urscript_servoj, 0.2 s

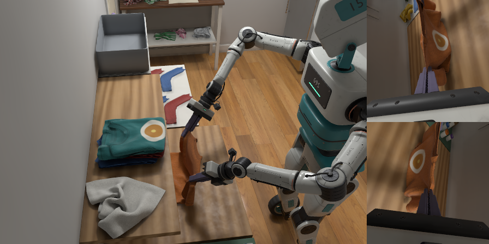R joints 97 34 -128 85 -119 12 -19, 659 -125 903, 60 42 -68, 75 0 66, 3. L joints 78 43 -97 84 -110 27 131, 666 147 907, 60 -43 -67, -74 0 -67, 3. Torso joints 399. Base. Camera 837 1024 2006, -11 -74 -66, -99 15 0
servoj([1.6882, 0.5956, -2.2389, 1.4841, -2.0742, 0.2165, -0.3307]) # right
rq_move(250) # right
servoj([1.3536, 0.7450, -1.6973, 1.4591, -1.9194, 0.4632, 2.2930]) # left
rq_move(250) # left
set_torso([0.399])
set_base([0.000, 0.000, 0.0000])

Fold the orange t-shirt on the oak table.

servoj([1.4675, 0.7184, -1.9936, 1.5923, -2.4494, 0.3501, -0.1989]) # right
rq_move(255) # right
servoj([1.2582, 0.8021, -1.6821, 1.5709, -2.2229, 0.4257, 2.5198]) # left
rq_move(255) # left
set_torso([0.398])
